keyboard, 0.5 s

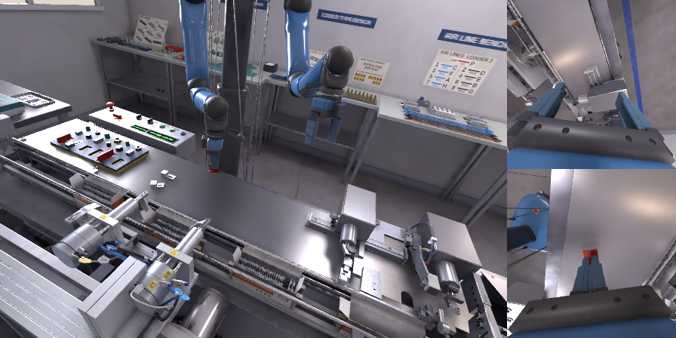R -78 533 752, 1 100 1, 3 1 -100, 4. L 253 338 668, 2 98 -21, 82 10 56, 94. Base. Camera 1523, 7 58 81, 99 -12 0

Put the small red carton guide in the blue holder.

R> a115 r2 w26 i1 q15 l1 x4
